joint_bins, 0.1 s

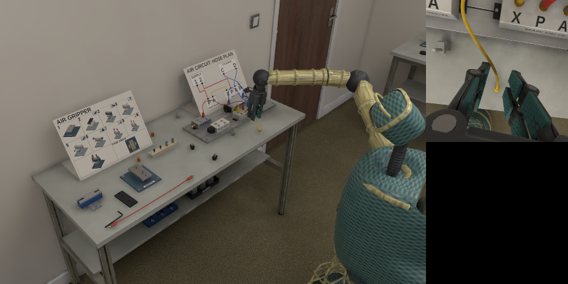R joints 119 54 68 93 -80 -86 57, 807 -371 917, 13 -4 -99, -34 -94 -1, 32. Torso joints 436. Base. Camera -26 1299 2029, 45 -69 -57, -83 -55 0

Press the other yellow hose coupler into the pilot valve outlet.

127 128 133 128 128 124 128 73 129 128 128 128
